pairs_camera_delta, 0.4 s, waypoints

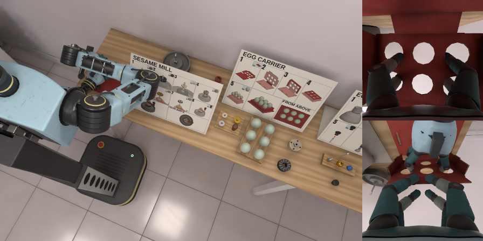R -374 -276 1203, 20 -14 97, -91 -39 13, 11, tips 18 -14 130, 19 13 129, -19 12 129, -19 -12 129. L -365 -291 1308, 50 -78 37, -86 -48 16, 71, tips 21 44 131, 19 -44 132, -19 -42 132, -19 37 131. Base. Camera 1235, 0 -33 -95

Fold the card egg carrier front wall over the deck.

R: position x=-7 y=-12 z=-11 rotation rx=-11.2 ry=-4.6 rz=+1.6 grip=+8 thumb thumb_x=+0 thumb_y=-3 thumb_z=+1 index index_x=+0 index_y=+5 index_z=+2 middle middle_x=+0 middle_y=+5 middle_z=+2 ring ring_x=+0 ring_y=-6 ring_z=+2 | L: position x=+0 y=+0 z=+0 rotation rx=+0.0 ry=+0.2 rz=-0.1 grip=-15 thumb thumb_x=-2 thumb_y=-23 thumb_z=-2 index index_x=+0 index_y=+38 index_z=-8 middle middle_x=+0 middle_y=+37 middle_z=-7 ring ring_x=+0 ring_y=-28 ring_z=-4 | base forward=+0 left=+0 turn_left=+0.0
